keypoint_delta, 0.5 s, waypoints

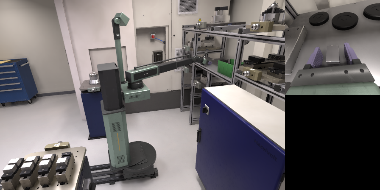R 769 514 2037, 92 34 19, 20 0 -98, 62. Base. Camera 836, -2 40 92, 100 6 0

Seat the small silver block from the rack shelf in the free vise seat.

R503501501508501460492501538 B500500500
